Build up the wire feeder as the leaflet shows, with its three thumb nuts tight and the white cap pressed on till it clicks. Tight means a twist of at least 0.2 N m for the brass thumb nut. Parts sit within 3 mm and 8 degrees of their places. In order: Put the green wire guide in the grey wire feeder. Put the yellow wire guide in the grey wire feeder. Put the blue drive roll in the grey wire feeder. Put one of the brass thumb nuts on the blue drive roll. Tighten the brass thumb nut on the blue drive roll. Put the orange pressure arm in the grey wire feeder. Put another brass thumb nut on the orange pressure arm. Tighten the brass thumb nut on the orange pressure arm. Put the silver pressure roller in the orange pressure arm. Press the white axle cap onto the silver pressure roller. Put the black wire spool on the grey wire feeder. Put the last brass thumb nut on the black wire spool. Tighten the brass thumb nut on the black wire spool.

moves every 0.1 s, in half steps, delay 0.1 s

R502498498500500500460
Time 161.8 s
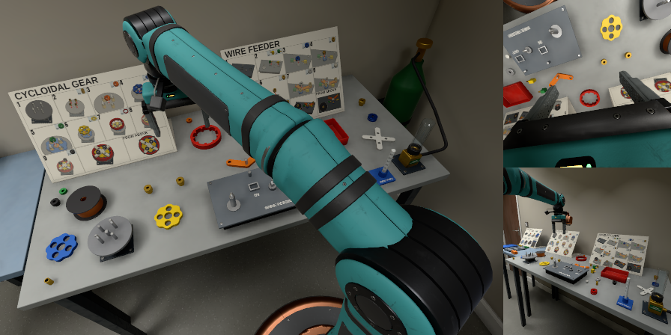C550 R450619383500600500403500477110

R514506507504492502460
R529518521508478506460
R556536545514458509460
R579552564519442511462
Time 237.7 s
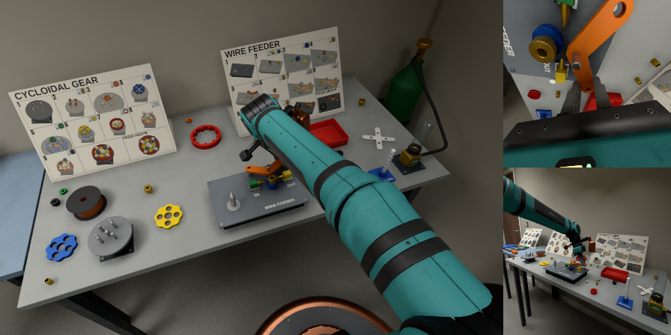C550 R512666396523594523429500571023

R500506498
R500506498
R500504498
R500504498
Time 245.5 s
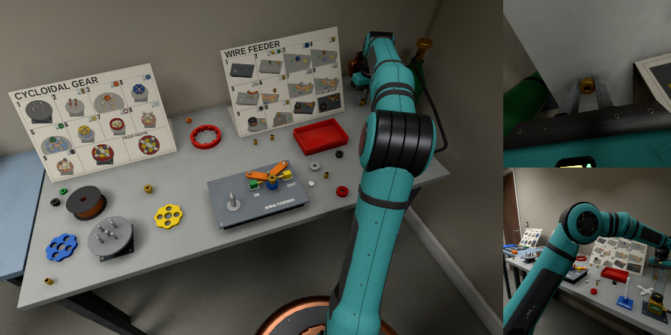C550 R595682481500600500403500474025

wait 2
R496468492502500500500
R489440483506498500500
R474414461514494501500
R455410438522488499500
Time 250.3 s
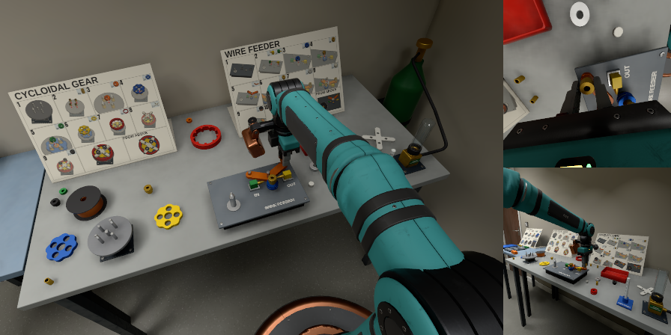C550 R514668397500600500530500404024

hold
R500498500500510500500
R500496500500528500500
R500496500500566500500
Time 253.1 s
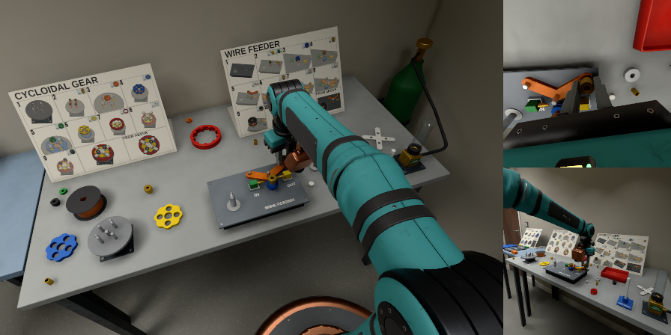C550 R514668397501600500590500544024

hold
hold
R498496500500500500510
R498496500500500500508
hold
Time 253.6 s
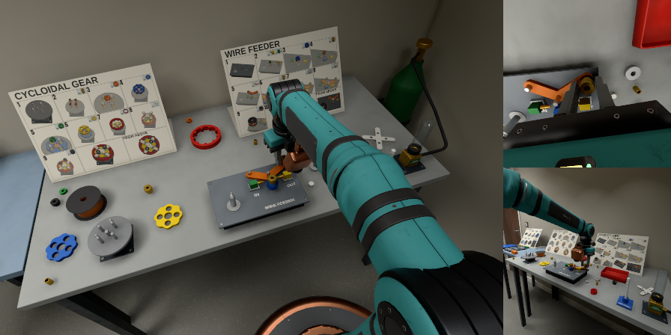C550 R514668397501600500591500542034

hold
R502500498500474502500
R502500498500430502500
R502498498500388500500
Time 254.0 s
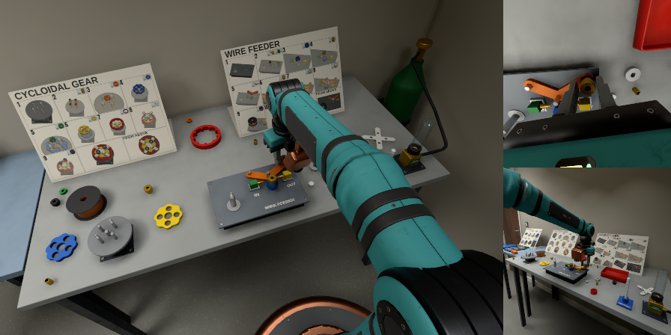C550 R514668397500600500587500549032

R500498498500368500500
R500498498500364500500
R500498498500364500500
R500498498502362500500
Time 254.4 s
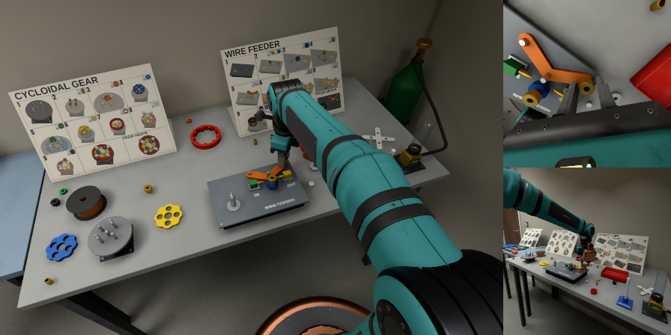C550 R514668397500600499528501596032

R500498498502362500500
R500498498500362500500
R500498498500364500500
R500498498500364500500
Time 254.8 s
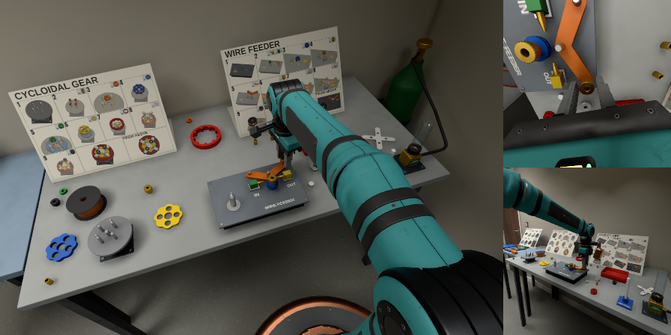C550 R514668397500600500447500585032

R500498498500364500500
R500496498500362500500
R500498498500362502500
R502498498500362502500
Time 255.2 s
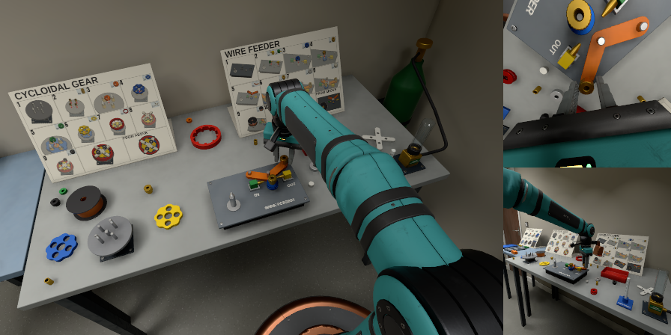C550 R514668397501600500402501517032

R502498498500364502500
R500498498502364500500
R500498498500364500500
R500498498500362500500
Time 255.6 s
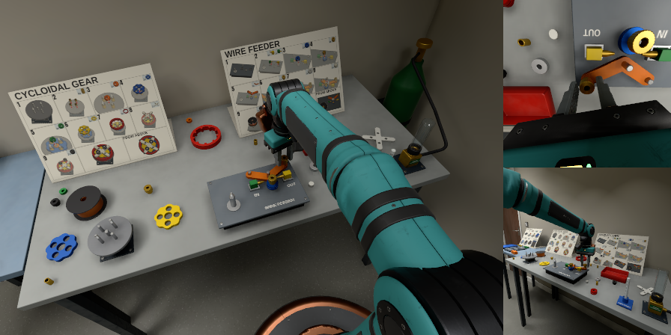C550 R514668397500600500421500439032

R500498500500362500500
R500498498500362502500
R500498498500364502500
R502496498500364500500
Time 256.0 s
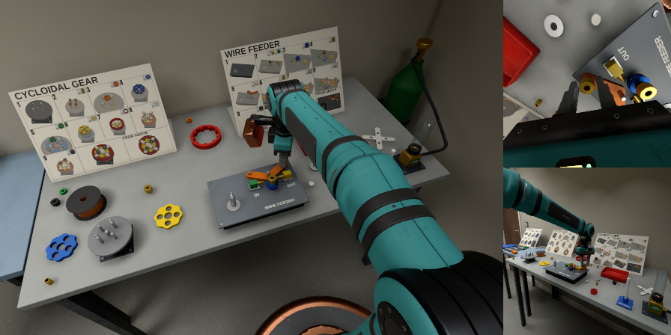C550 R514668397500600500503500400032

R500496500500364500500
R500498498500362500500
R500498498498362500500
R500498498500364500500
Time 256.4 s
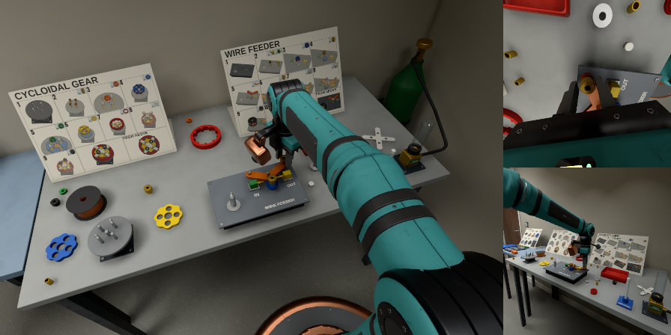C550 R514668397500600500569500428032

R500498498500364500500
R500498498500388500500
R502498498500432498500
hold
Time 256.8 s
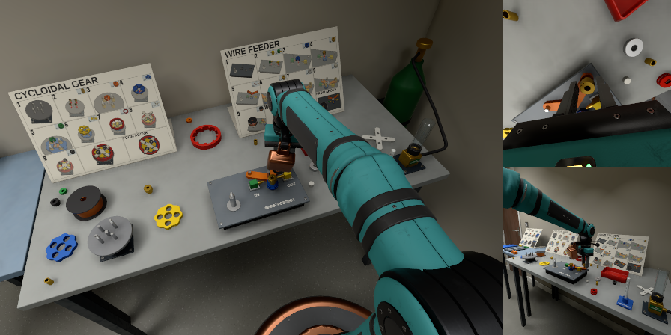C550 R514668397500600500600500496032

hold
hold
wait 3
R502500498
hold
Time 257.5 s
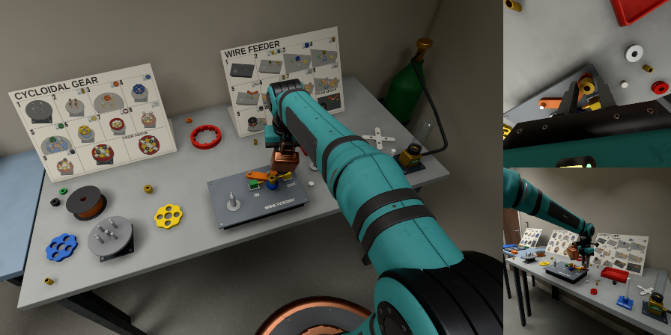C550 R514668397500600500600500501032

hold
hold
R500498500500500500468
hold
hold
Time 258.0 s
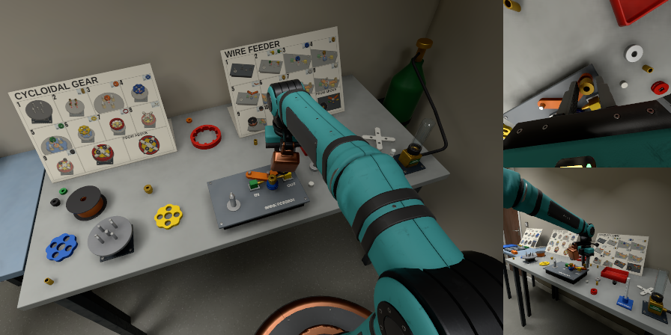C550 R514668397500600500600500501024

hold
R502498498500506500500
R502498498500546500500
R502498498500590500500
R502498498500626500500
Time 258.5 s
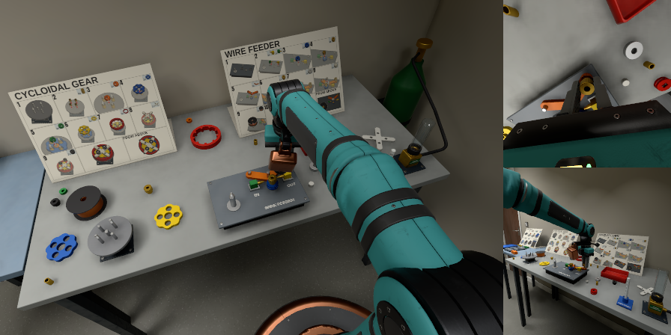C550 R514668397500600500599500487024

R502498498500636500500
R502498498500638500500
R502498500500638500500
R502498500502638500500
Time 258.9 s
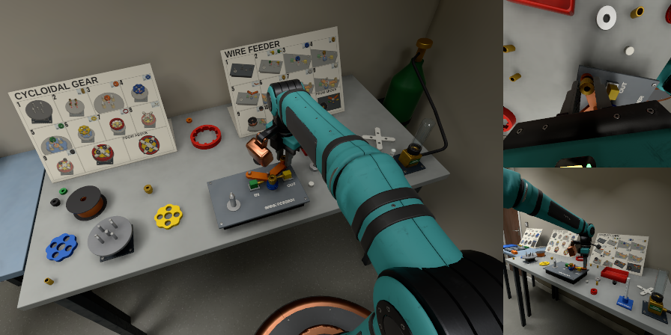C550 R514668397500600500559500420024

R502498500502640500500
R502498500502640500500
R502498500500638500500
R502498500500638500500
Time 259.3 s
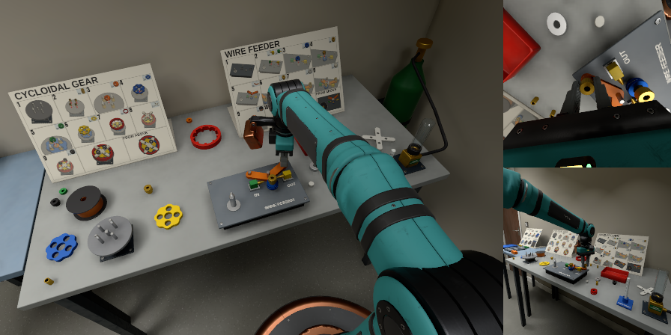C550 R514668397500600500470499405024

R502498500500638498500
R502498500502640498500
R502498500500638498500
R502498500502638498500
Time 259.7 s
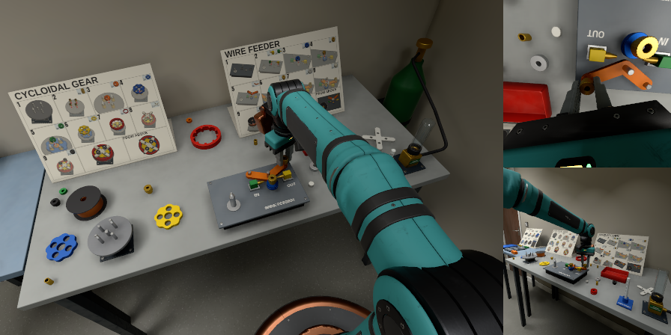C550 R514668397500600500414500450024

R502498500500638498500
R502498500502638498500
R502498500500638498500
R502498500500638498500
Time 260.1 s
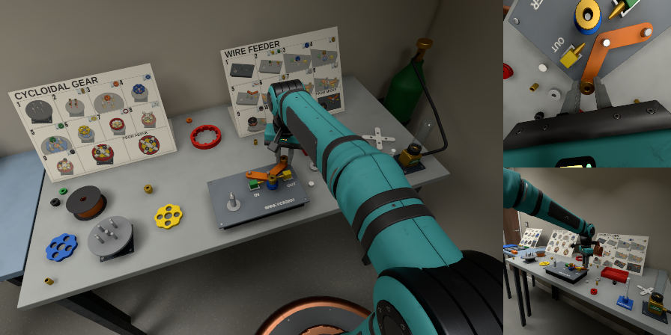C550 R514668397500600500405500530024

R502498500500640498500
R502498500500640498500
R502498500500638498500
R502498500500638498500
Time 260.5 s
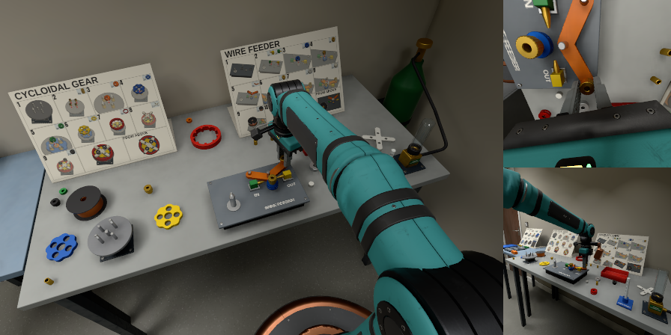C550 R514668397500600500459500591024

R502498500500638498500
R502498500500638500500
R502498500500638500500
R502498500500638500500
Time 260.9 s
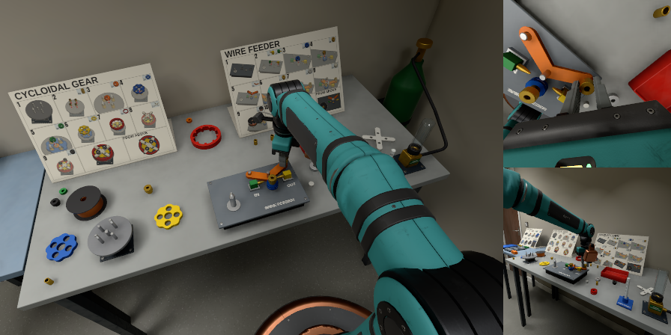C550 R514668397500600500549500587024

R502498500500632500500
R502498498500592500500
R502498498500548500500
hold
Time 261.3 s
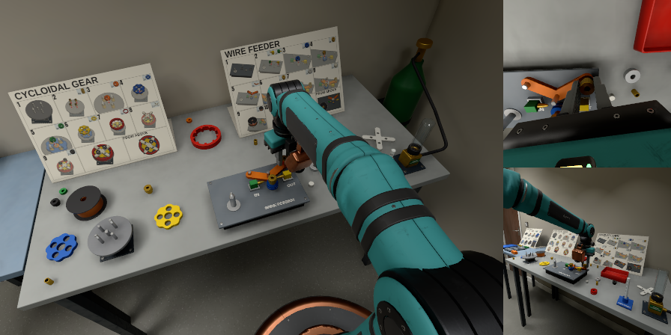C550 R514668397500600500589500545024

hold
hold
R502498500500500500510
R502498500500500500508
hold
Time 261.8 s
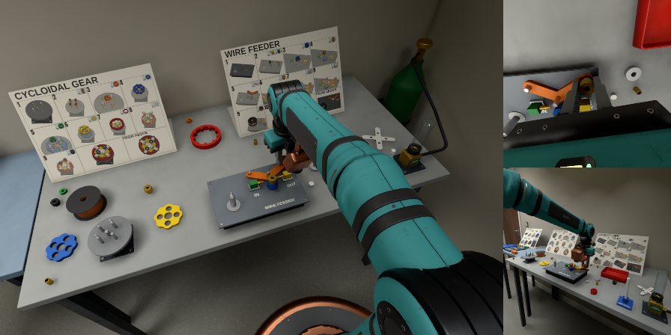C550 R514668397500600500590500543032

hold
R500498498500492500500
R500498498500454500500
R500498498500410500500
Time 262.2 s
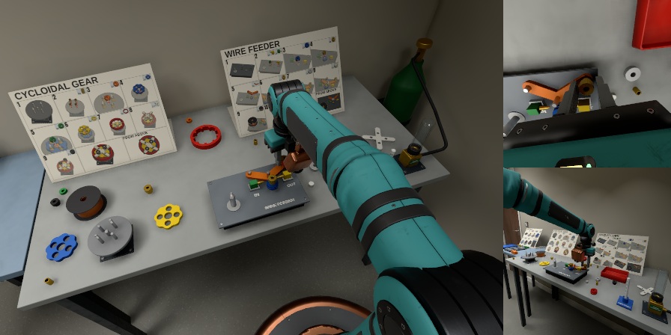C550 R514668397500600500589500545032

R500498498500376500500
R500498498500364500500
R500498498500362500500
R500498498500362500500
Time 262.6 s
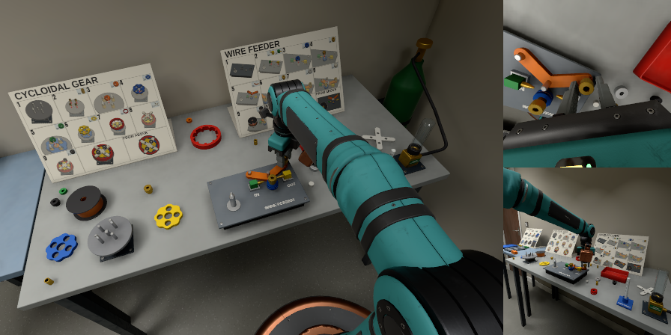C550 R514668397500600500547500588032

R500498498500364500500
R500498498502364500500
R500496498502362500500
R500496498502362500500
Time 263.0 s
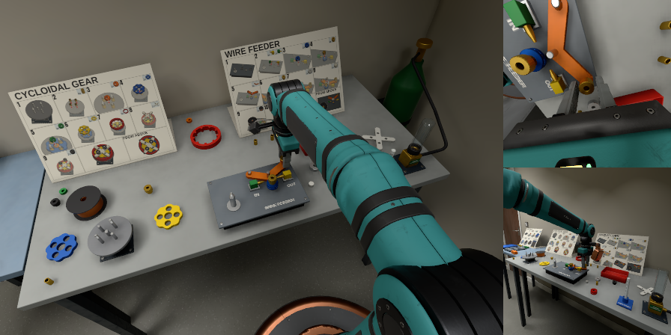C550 R514669397500600499466501594032

R500496498500362500500
R500498498500364500500
R502498498500364500500
R502498498500364500500
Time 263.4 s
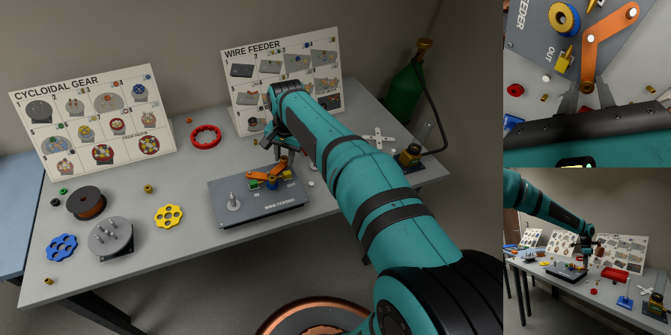C550 R514668397500600500407500537032

R502498498500362500500
R500498498500362502500
R500498498500362502500
R500498498500364502500
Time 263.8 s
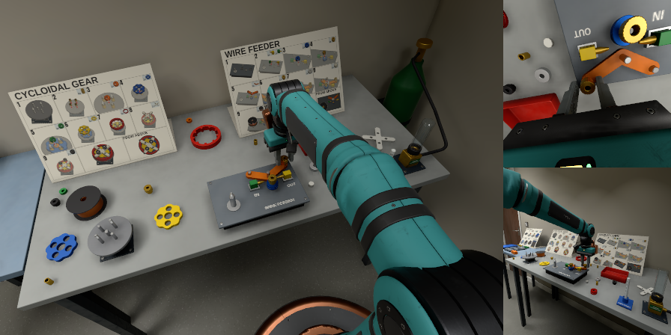C550 R514668397501600500410500456032

R500498498500364500500
R500498498500364500500
R500498498500362500500
R500498498500362500500
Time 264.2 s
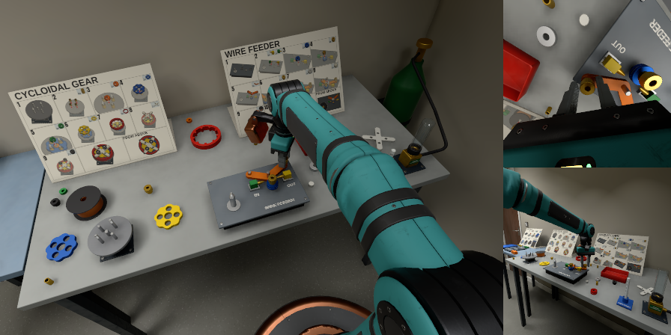C550 R514668397500600500472500404032

R500498498500362500500
R500498500500364500500
R500498500500364500500
R502498500498364500500
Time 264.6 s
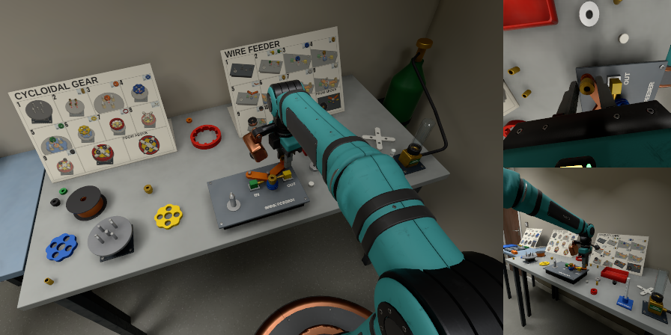C550 R514668397500600500553500415032

R500498498498364500500
R500498498500370500500
R500498498500408500500
hold
